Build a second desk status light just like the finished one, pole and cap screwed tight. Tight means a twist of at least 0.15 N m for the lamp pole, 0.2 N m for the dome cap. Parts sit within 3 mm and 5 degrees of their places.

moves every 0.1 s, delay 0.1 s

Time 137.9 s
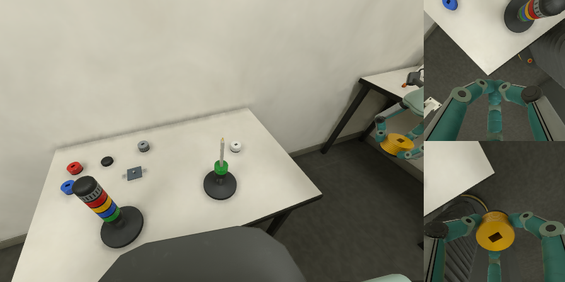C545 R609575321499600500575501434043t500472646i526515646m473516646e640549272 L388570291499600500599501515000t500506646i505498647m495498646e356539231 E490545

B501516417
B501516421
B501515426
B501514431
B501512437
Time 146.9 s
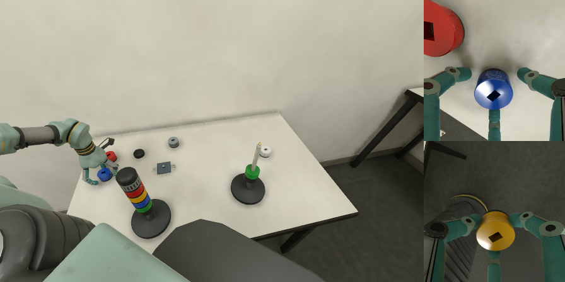C545 R645575240500600501522501402043t500472646i526515646m473516646e638549178 L389658360500600500600500503070t500543647i538479647m463479647e376559303 E528545

Lt500495500i495503500m505503500
Lt500494500i495503500m505503500
Lt500494500i495503500m505503500
Lt500494500i495503500m505503500
Lt500494500i495503500m505503500
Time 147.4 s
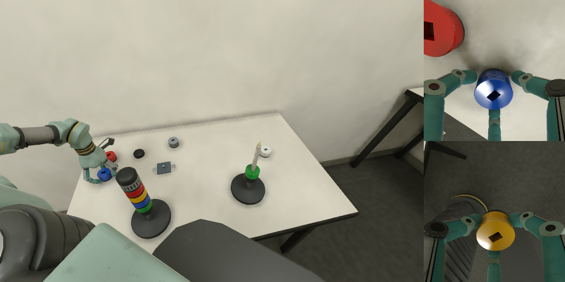C545 R645575240500600501522501402043t500472646i526515646m473516646e638549178 L389658360500600500600500503053t500534647i530483647m470483647e376559303 E528545

Lt500494500i495503500m505503500
Lt500498499i497501499m503501499
Lt500493497i489506496m511506496
Lt500486494i481511491m519511491
Lt500482493i477514489m524513489
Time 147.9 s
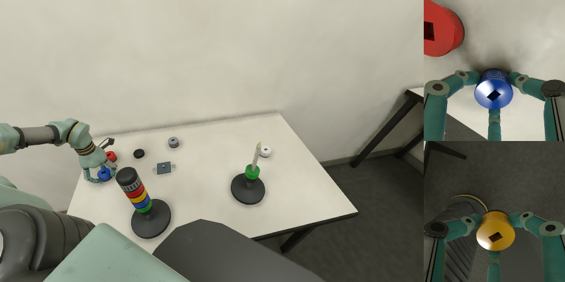C545 R645575240500600501522501402043t500472646i526515646m473516646e638549178 L389658360500600500600500503046t500530647i527484647m473485647e376559303 E528545

hold
hold
L500491499
L500483499
L501471499
